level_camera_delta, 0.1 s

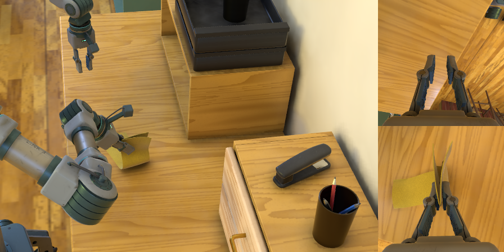R -121 1200 1259, 54 78 32, 39 11 -92, 3. L -281 1174 1596, 1 100 -1, -88 0 -48, 20. Base. Camera 1287, 3 66 75, 100 -4 0

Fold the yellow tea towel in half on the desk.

R489500519484495492502 L500500500 B500500500
